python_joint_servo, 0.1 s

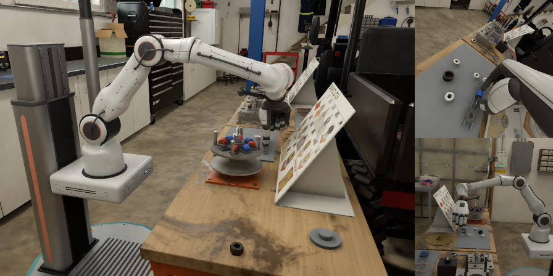R joints -3 32 74 14 91 -125, 666 172 32, 0 4 -100, 1 100 4, 13, tips 22 42 176, 22 91 178, 9 62 105, -14 57 94, -30 56 84. Torso joints 317. Base. Camera 718 -954 419, -23 91 -33, 97 25 1
arm.servo_j([-0.046, 0.556, 1.286, 0.239, 1.583, -2.175])
arm.gripper.move(0.013)
arm.move_thumb(0.022, 0.042, 0.176)
arm.move_index(0.022, 0.091, 0.178)
arm.move_middle(0.009, 0.062, 0.105)
arm.move_ring(-0.014, 0.057, 0.094)
arm.move_little(-0.030, 0.056, 0.084)
torso.move(0.317)
base.move(0.000, 0.000, 0.000)

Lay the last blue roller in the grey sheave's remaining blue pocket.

arm.gripper.move(0.009)
arm.move_thumb(0.022, 0.045, 0.176)
arm.move_index(0.022, 0.087, 0.178)
arm.move_ring(-0.014, 0.057, 0.093)
